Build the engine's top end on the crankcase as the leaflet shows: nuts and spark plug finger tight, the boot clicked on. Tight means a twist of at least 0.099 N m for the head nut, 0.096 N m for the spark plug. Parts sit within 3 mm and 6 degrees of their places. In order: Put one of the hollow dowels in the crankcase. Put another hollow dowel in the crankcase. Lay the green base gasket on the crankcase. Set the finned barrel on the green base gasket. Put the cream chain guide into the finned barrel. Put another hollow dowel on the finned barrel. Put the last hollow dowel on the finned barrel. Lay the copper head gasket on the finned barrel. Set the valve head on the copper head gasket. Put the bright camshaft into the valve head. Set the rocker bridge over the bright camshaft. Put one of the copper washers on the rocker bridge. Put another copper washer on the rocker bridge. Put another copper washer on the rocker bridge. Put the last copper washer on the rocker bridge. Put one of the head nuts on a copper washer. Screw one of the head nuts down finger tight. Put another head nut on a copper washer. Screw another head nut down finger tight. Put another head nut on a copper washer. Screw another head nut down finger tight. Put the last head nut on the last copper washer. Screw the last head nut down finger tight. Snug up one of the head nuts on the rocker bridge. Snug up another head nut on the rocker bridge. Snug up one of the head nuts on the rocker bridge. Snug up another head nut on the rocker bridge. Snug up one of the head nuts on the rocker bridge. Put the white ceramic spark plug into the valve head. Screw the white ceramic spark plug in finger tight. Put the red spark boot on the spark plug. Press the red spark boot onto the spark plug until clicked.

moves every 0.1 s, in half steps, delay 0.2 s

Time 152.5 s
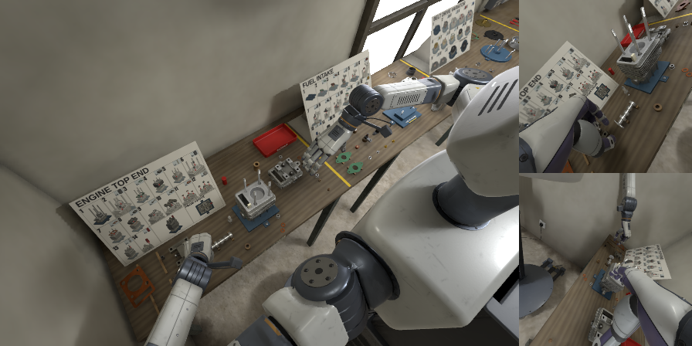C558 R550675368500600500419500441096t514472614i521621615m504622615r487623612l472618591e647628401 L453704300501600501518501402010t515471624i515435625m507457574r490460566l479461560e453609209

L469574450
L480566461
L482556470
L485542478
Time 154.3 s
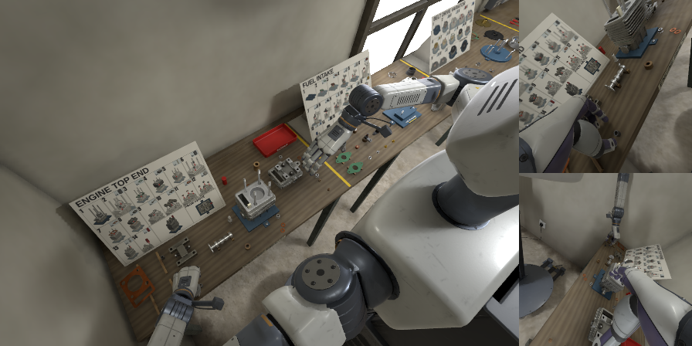C558 R550675368500600500419500441096t514472614i521621615m504622615r487623612l472618591e647628401 L443727283500600500512500401019t515476626i515427627m506457581r490460566l479461560e452613210

Li505492498m502474502
Lt500503499m502489499
hold
hold
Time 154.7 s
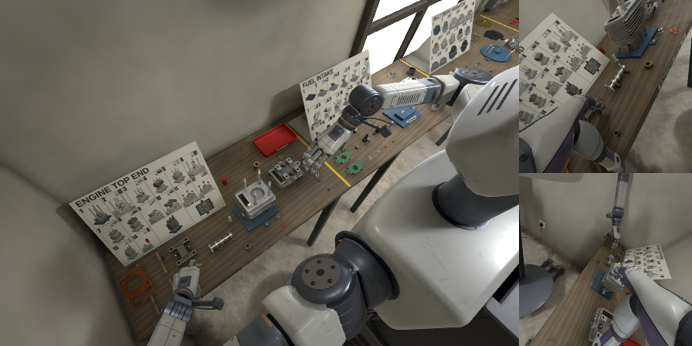C558 R550675368500600500419500441096t514472614i521621615m504622615r487623612l472618591e647628401 L443727283500600500512500401096t515511623i522395624m506401626r490460566l479461560e452613210

Lm500499500
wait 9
Le497496506
Le496496507
Le496494507
Le494494508
Le494492508
Lt500493501i500503501m500503500e493492510
L500504500t500483502i500512501m500512500e496498507
L500508500e496502507
L499512501t500488500i500511500m500511500e494506508
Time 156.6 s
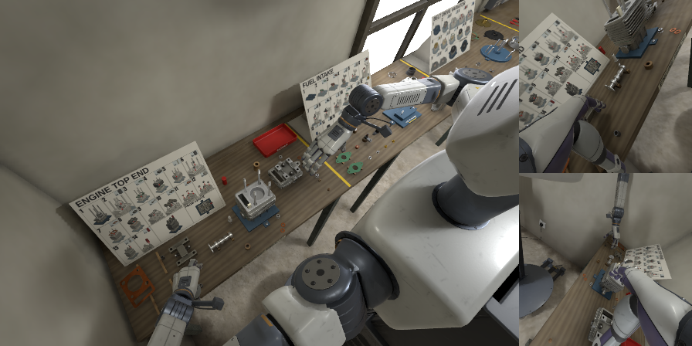C558 R550675368500600500419500441096t514472614i521621615m504622615r487623612l472618591e647628401 L443727283500600500512500401096t515511623i524395625m507395625r490460566l479461560e452613210

L499518499t500490500i500510500m500512500e493508513
L499524499500498500500t500488500i500511500m500512500
L499530499t500487500i500511500m500512500
L501532501t500490500i500511500m500512500
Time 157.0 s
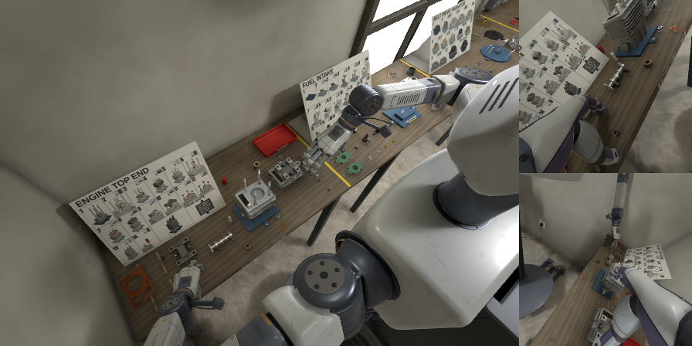C558 R550675368500600500419500441096t514472614i521621615m504622615r487623612l472618591e647628401 L443728283500600500512500401068t515493625i523411626m506410626r490460566l479461560e451614211

L501526501t500491500i500512500m500512500e494518511
L501516501t500491500i500512500m500513500
L501512499t500499499i500502499m500502499
L501506501t501488497i500507499m500507498r500500499l500500498
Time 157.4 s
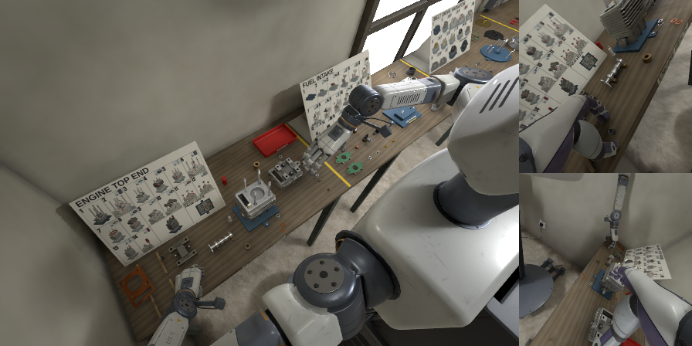C558 R550675368500600500419500441096t514472614i521621615m504622615r487623612l472618591e647628401 L443733283500600499513499401042t515480625i523423626m506424626r490460566l479461560e449617215

Lt500498499i500502499m500502499r500500501l500501500
L501502501t501486497i499509499m499508498r500500499l500500499
Lt502478493i499512497m499511496r500500497l500500498
Lt499503501i500499501m500500501r500500501l500500501
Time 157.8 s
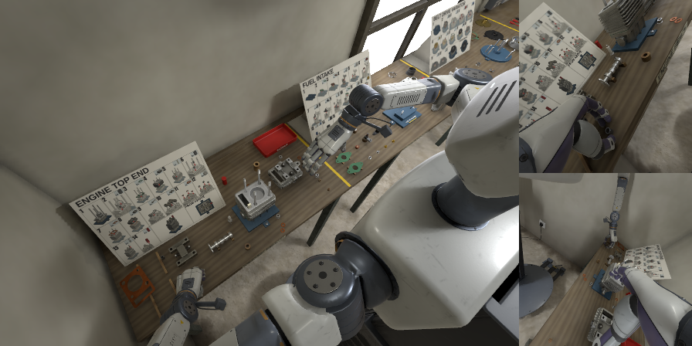C558 R550675368500600500419500441096t514472614i521621615m504622615r487623612l472618591e647629401 L443735284500600500513500401021t516470623i523433625m506434624r490460565l479461559e448618215

Lt499504502i500498501m500499502r500500501l500500501
Lt499504501i500499500m500499501r500500497l501499498
Lt499506502i501499501m500497501r500500501l500500501
Li501498501l500500501
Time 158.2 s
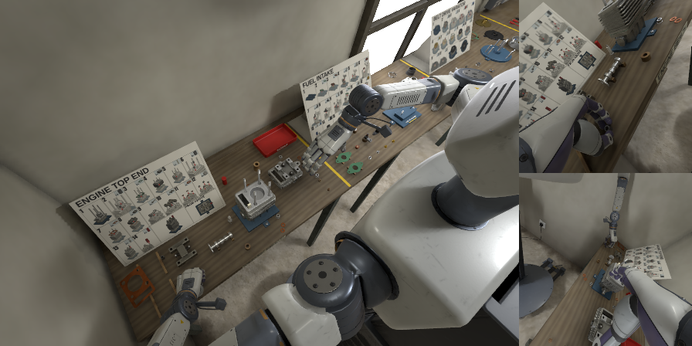C558 R550675368500600500419500441096t514472614i521621615m504622615r487623612l472618591e647629401 L443735284500600500513500401010t516463622i523438625m506439624r490460565l479461559e448618215

Lr500500502
L499502501t500502500
hold
hold
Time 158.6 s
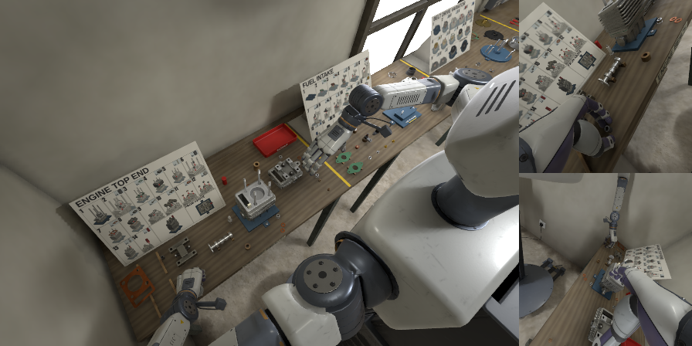C558 R550675368500600500419500441096t514472614i521621615m504622615r487623612l472618591e647629401 L443735284500600500513500401020t514471624i524435626m506435625r490460566l479461559e448618215

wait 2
Lt500495500i500506500m500505500
hold
Li500506500m500505500
Lt500496500i500506499m500505500
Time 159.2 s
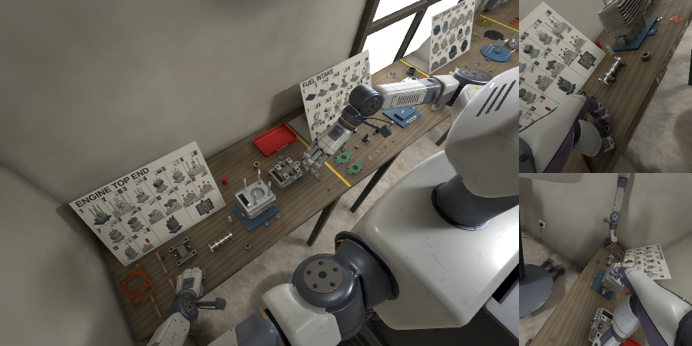C558 R550675368500600500419500441096t514472614i521621615m504622615r487623612l472618591e647629401 L443735284500600500513500401019t515470624i524436626m506436625r490460566l479461559e448619216

Li500506500m500505500
Lt500496500i500506500m500505500
Lt500496500i500505500m500505500
Lt501498499i499502499m500501499
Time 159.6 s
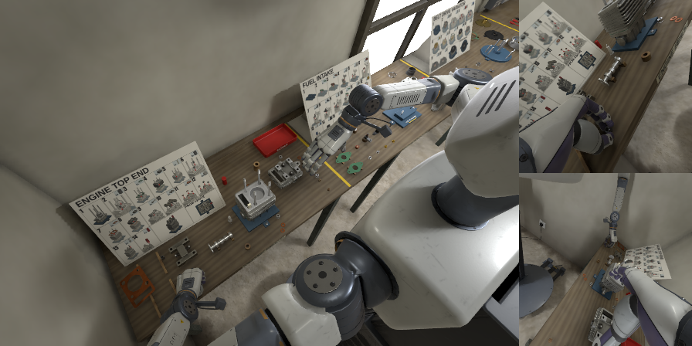C558 R550675368500600500419500441096t514472614i521621615m504622615r487623612l472618591e647629401 L443735284500600500513500401008t515465624i524444625m506442625r490460566l479461559e448619216

Lt501493498i498503498m500502498r500500498l500500498
Lt501492497m500502498r500500497l501500497
Li499504499m500504499r500500497
Lt501493498r500500497l501499497
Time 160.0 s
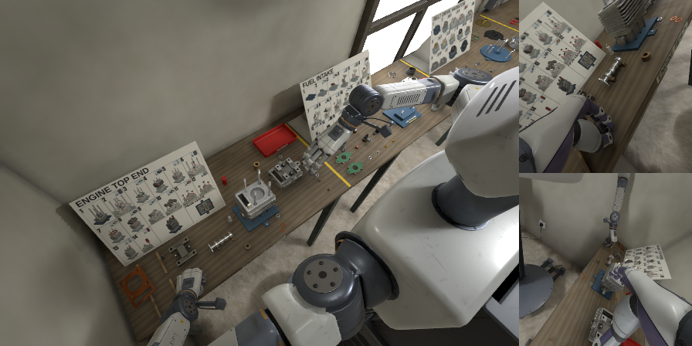C558 R550675368500600500419500441096t514472614i521621615m504622615r487623612l472618591e647629401 L443735284500600500513500401004t515465625i524447626m506444626r490460566l479461559e448619216

Lm500504498r500500497
Lr500500497l500500498
Lr500499497l500500498
hold
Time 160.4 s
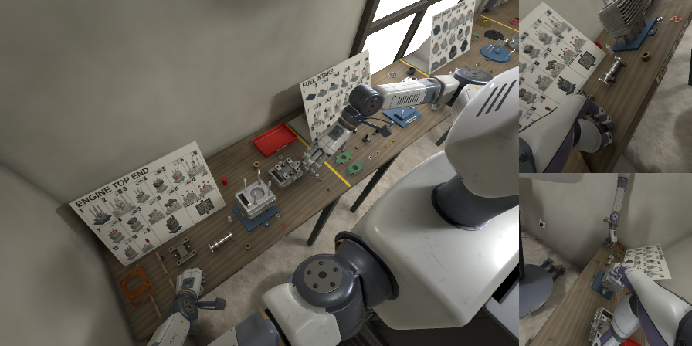C558 R550675368500600500419500441096t514472614i521621615m504622615r487623612l472618591e647629401 L443735284500600500513500401003t515463624i524447626m506444626r490460562l479460556e448619216

L500494500
L499484501t500493498r499499499l500499499
L499476501
L501474501
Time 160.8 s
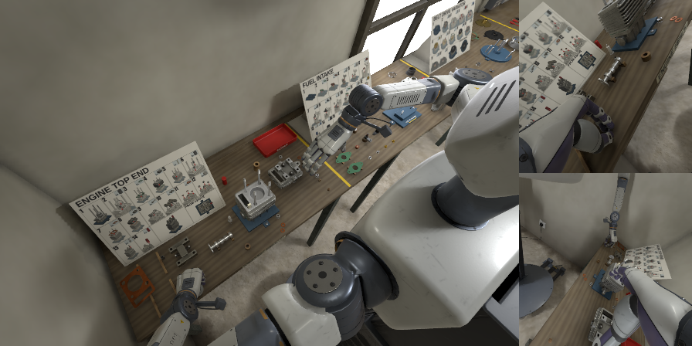C558 R550675368500600500419500441096t514472614i521621615m504622615r487623612l472618591e647629401 L443735284500600500513500401003t515463624i524447626m506445625r491459558l479460553e448619215

L504474502
L506474503
Re501500501 L504472504499500501500
L504472507499502501500
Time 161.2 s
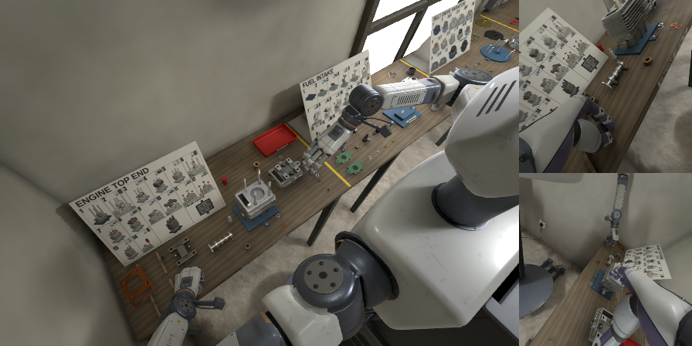C558 R550675368500600500419500441096t514472614i521621615m504622615r487623612l472618591e647629401 L443731284500600501513500401003t515463624i524447626m506444625r490458558l478459553e450616212

L506470506
L503460506499504501500
L504466507499506501500
L503472509
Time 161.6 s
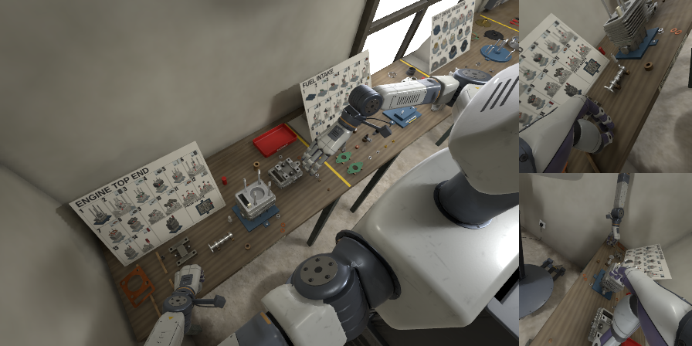C558 R549675368500600500419500441096t514472614i521621615m504622615r487623612l472618591e647629400 L444726285500600501512501401003t515463624i524447626m506444625r490458558l478459553e451613212

L505468514499508499500
L509462521499512499500
L515458527499516499500
L515456530500516500500
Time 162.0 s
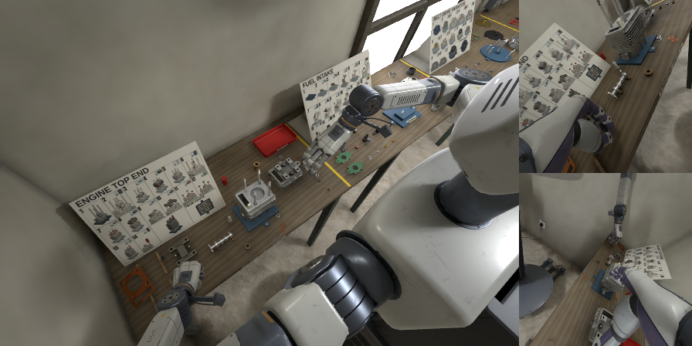C558 R550675368500600500419500441096t514472614i521621615m504622615r487623612l472618591e647628400 L444720286499600500509500400003t515463624i524447626m506444625r490458558l478459553e450607213

L523446539500522500500
L533434552501532499500
L541426563500538500500
L541426569500540500500e491422583
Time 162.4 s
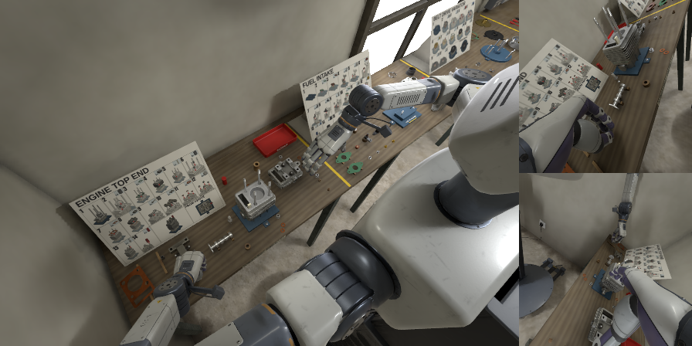C558 R550675368500600500419500441096t514472614i521621615m504622615r487623612l472618591e647628400 L447711292500600500498500400003t515463624i524447626m506444625r490458558l478459553e447598219

L540426567500538500500e499422586
L540424567501538499500
L540424565501538499500
L540426562501538499500
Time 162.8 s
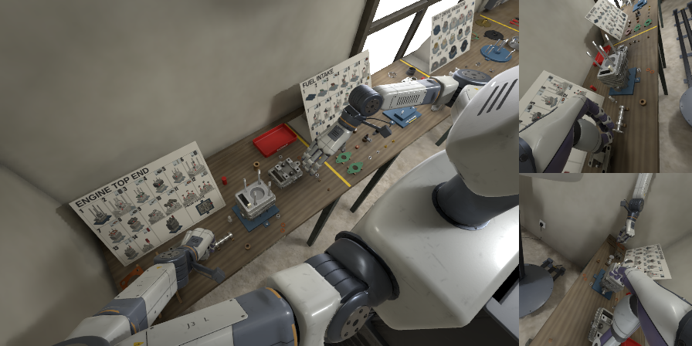C558 R550675368500600500419500441096t514472614i521621615m504622615r487623612l472618591e647630401 L455697304500600500472500404002t515463624i524447626m506444625r490458558l478459553e445583234

L538426563500538500500
L541426569500538500500
L546434577500538500500
L553444585500536497500e518468580
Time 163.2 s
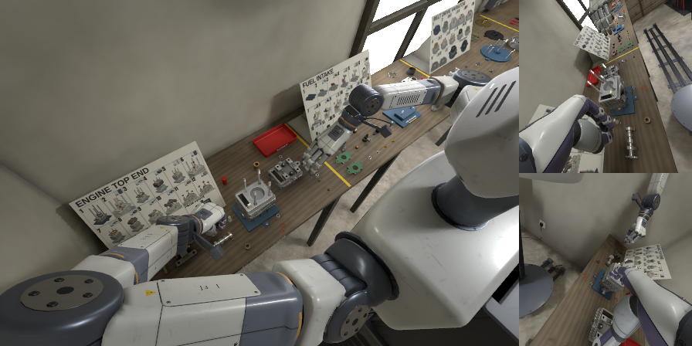C558 R550675368500600500419500441096t514472614i521621615m504622615r487623612l472618591e647629401 L463683316500600500449500414002t515463624i524447626m506444625r490458558l478459553e448569248

L555464592499532499500e505494578
Re501492501 L556480599500528500500e494516580
L559498602501524499500e487534585
L561508602501522499500e487544587
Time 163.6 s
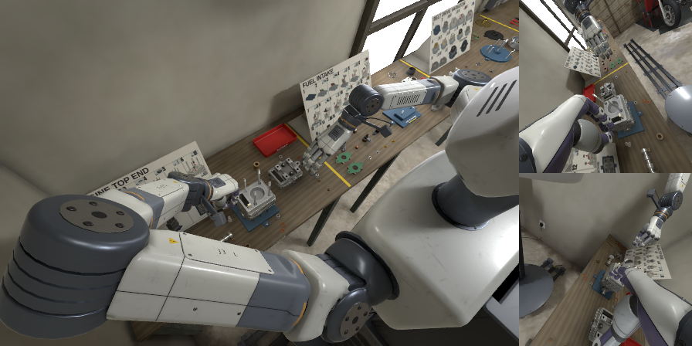C558 R550675368500600500419500441096t514472614i521621615m504622615r487623612l472618591e647629401 L472672332500600500430500429002t515463624i524447626m506444625r490458558l478459553e452562264

L559516596501518499500e488550583
L556514588503516500500e484562568
L549512575503512500500e479568550
L540512562503510500500e477572536
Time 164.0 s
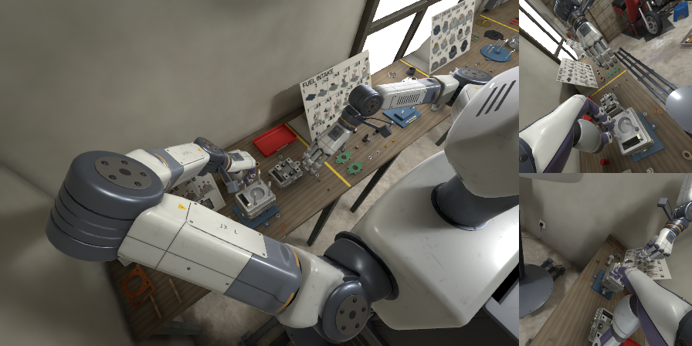C558 R549675368500600500419500441096t514472614i521621615m504622615r487623612l472618591e647629401 L482672349500600499421500439002t515463624i524447626m506444625r490458558l478459553e450569281

L526514544501506499500e481562526
L516518529501504499500e487552518
L511518514e491536511
L507514507e494522506
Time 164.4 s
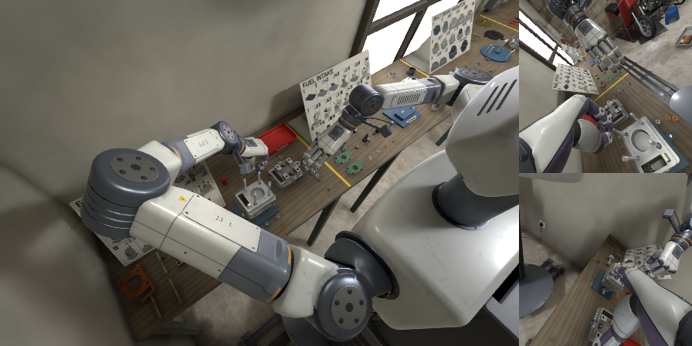C558 R550675368500600500419500441096t514472614i521621615m504622615r487623612l472618591e647628401 L491675363500600500416500446002t515463624i524447626m506444625r490458558l478459553e447581290

L503508503e497510503
Le499506501
hold
hold
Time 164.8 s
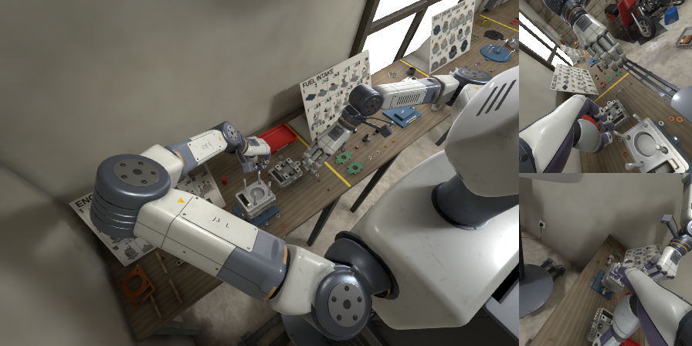C558 R550675368500600500419500441096t514472614i521621615m504622615r487623612l472618591e647628401 L493678366500600500415500447002t515463624i524447626m506444625r490458558l478459553e446586291

hold
L500502497
hold
hold
L499502499
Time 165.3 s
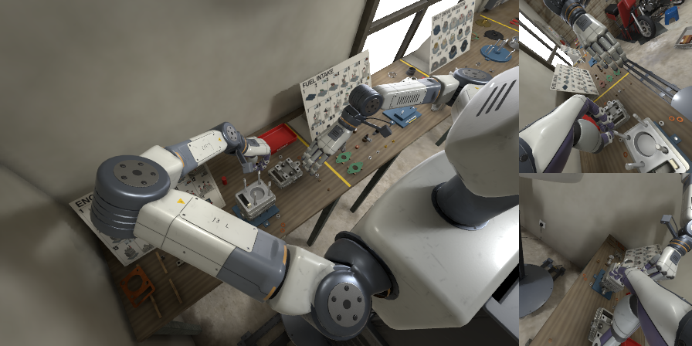C558 R550675368500600500419500441096t514472614i521621615m504622615r487623612l472618591e647628401 L493678366500600500415501447002t515463624i524447626m506444625r490458558l478459553e446587291

hold
hold
L500502500
hold
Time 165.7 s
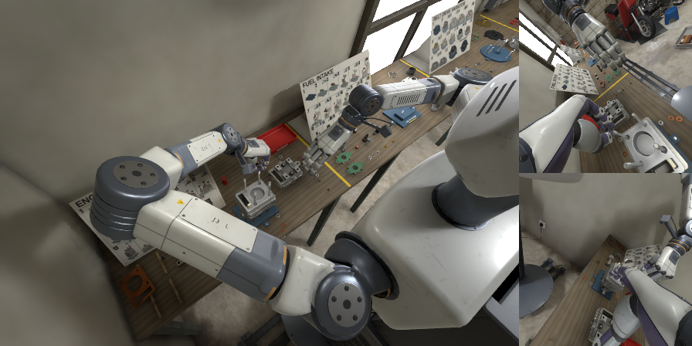C558 R550675368500600500419500441096t514472614i521621615m504622615r487623612l472618591e647628401 L493678365500600500415501447002t515463624i524447626m506444625r490458558l478459553e445587291

hold
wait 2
R500506500e500506500 L501506501e501504501
R500514500e500514500 L501512501e501512501
R500516500e500516500 L500516500e501514501
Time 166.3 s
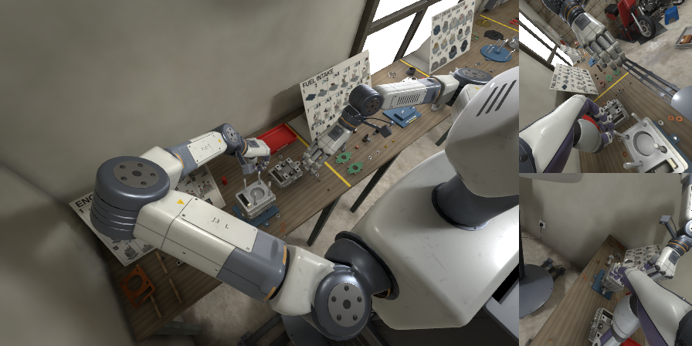C558 R550675368500600500419500441096t514472614i521621615m504622615r487623612l472618591e647628401 L493679365500600500415501447002t515463624i524447626m506444625r490458558l478459553e445587291

Le500508500
hold
hold
hold
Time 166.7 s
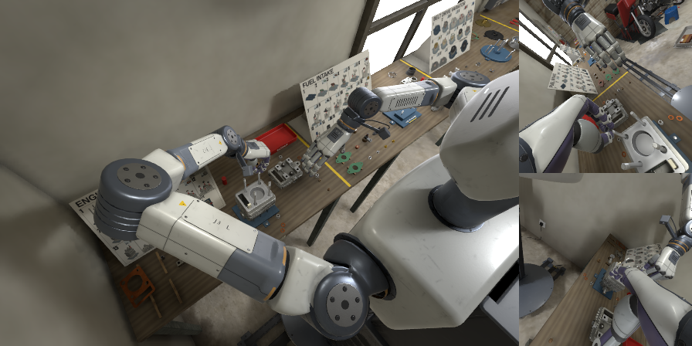C558 R549677368500600500419500441096t514472614i521621615m504622615r487623612l472618591e647631401 L493681365500600500415501447002t515463624i524448626m506444625r490458558l478459553e446589291

hold
hold
R500508500e500508500 L500506500e500508500
R500522500e500524500 L500520500e500522500
R500538500e500538500 L500538500e500538500
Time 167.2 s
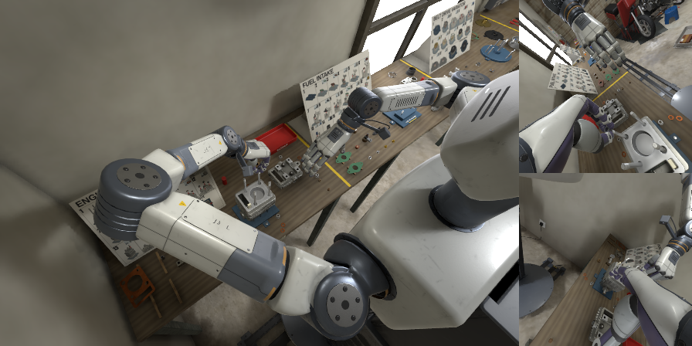C558 R550677368500600500419500441096t514472614i521621615m504622615r487623612l472618591e647631401 L493681365500600500415501447002t515463624i524448626m506444625r490458558l478459553e445589291

R500544500e500544500 L500544500e500544500
R499538501e500538500 L500538500e500538500
R500522500e500524500 L500522500e501524499
Le500510500
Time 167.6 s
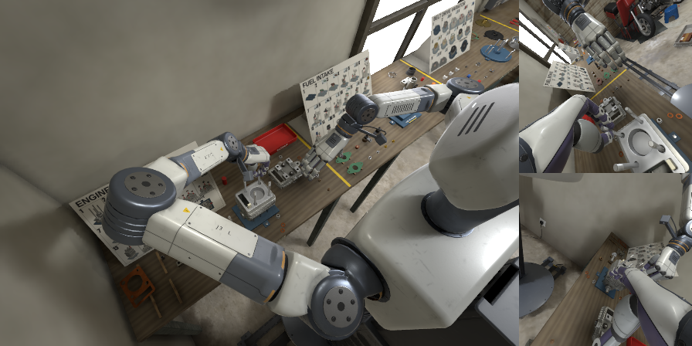C558 R550683368500600500419500441096t514472614i521621615m504622615r487623612l472618591e647637401 L493687365500600500415501447002t515463624i524448626m506444625r490458558l478459553e445595291

hold
hold
hold
hold
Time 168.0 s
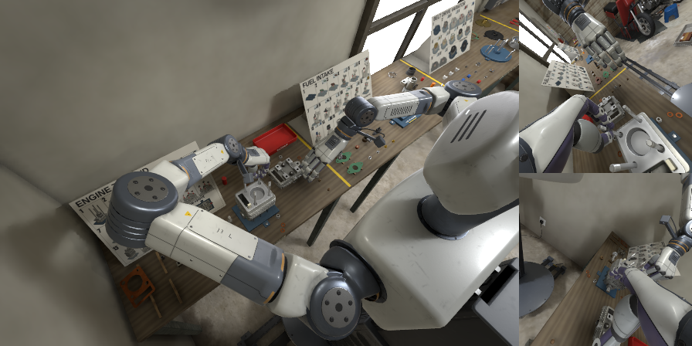C558 R550686368500600500419500441096t514472614i521621615m504622615r487623612l472618591e647639401 L493689365500600500415501447002t515463624i524448626m506444625r490458558l478459553e445598291

Lt500497499i500501499m500502499
Lt500499500i500501500m500501500
Lt500502500i500498500m500498500
Lt500504500i500496500m500496500
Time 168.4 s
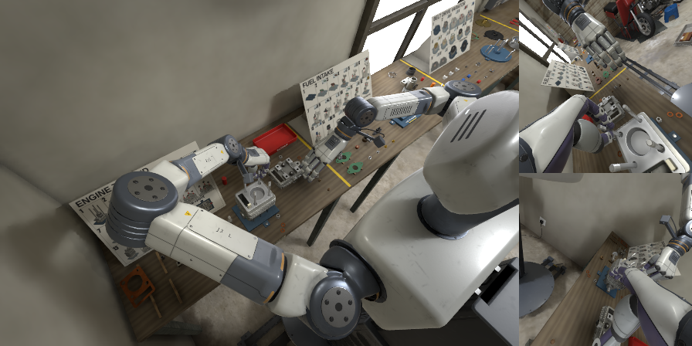C558 R550686368500600500419500441096t514472614i521621615m504622615r487623612l472618591e647639401 L493690365500600500415501447003t515463624i524448625m506444625r490458558l478459553e445598291

Lt500508500i500490500m500492500r500500501l500500501
Lt500511500i500484500m500489500r500501504l500500503
Lt500506500i500489500m500493500r500501504
Li500495500r500500504l500500503
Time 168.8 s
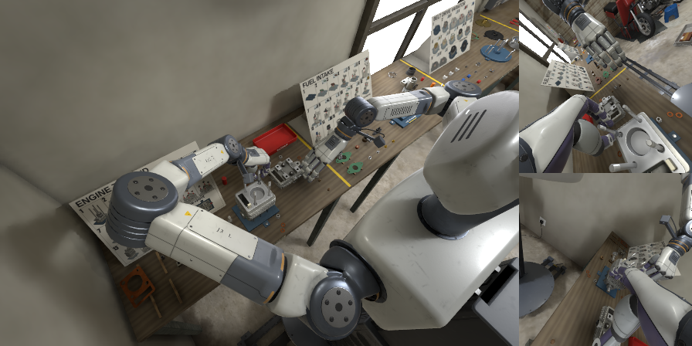C558 R550686368500600500419500441096t514472614i521621615m504622615r487623612l472618591e647639401 L493690365500600500415501447015t515469624i524441626m506438625r490459558l478459553e445598291

Lr500499503
Lr500500502l500500502
Lr500500502
hold
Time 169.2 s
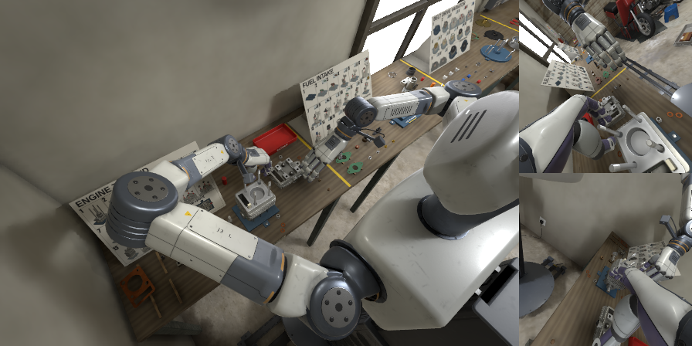C558 R550686368500600500419500441096t514472614i521621615m504622615r487623612l472618591e647639401 L493690365500600500415501447026t515474624i524432626m506433625r490459563l478459557e445598291

Lr500500502l500501501
Lr500501501
Lr500501501
Ll501501501
R500492500 L500492500
R500478500e500482500 L500478500e501478501
R500460500e500462500 L500460500e501460501
R500448500e500448500 L500448500e501448501
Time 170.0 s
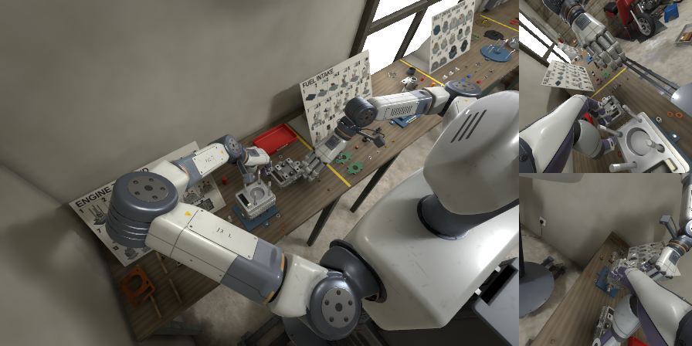C558 R550686368500600500419500441096t514472614i521621615m504622615r487623612l472618591e647639401 L493689365500600500415501447026t515474624i524433626m506433625r490460566l478461559e445598291

R500440500e499446501 L501440499e501444499
R500442500e500450500 L500442500e501446499
R500446500e500450500 L500446500e501448499
R500456500e500454500 L500454500e500454500
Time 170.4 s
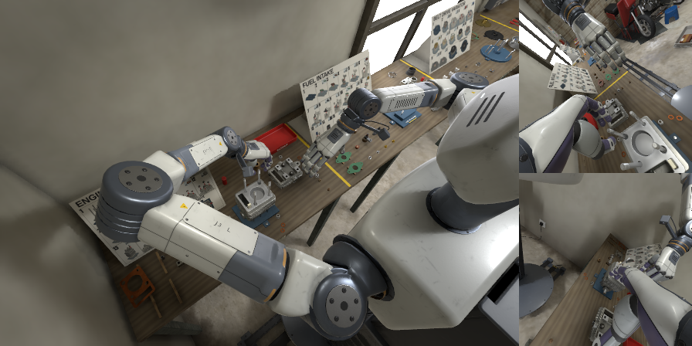C558 R550676368500600500419500441096t514472614i521621615m504622615r487623612l472618591e647631401 L493680365500600500415501447026t515474624i524433626m506433625r490460566l479461559e446589291

R500458500e500454500 L500458500e499456501
R500468500e501458499 L500468500e498462504
R500482500 Le498478504
L500496500
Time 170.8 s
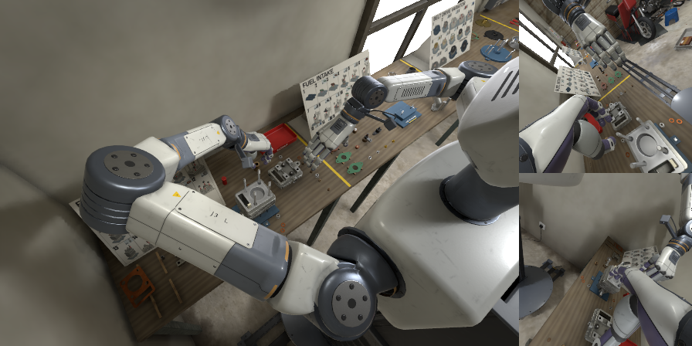C558 R550667368500600500419500441096t514472614i521621615m504622615r487623612l472618591e647622401 L493670365500600500415501447026t515474624i524433626m506433625r490460566l479461559e446579291

hold
hold
hold
hold
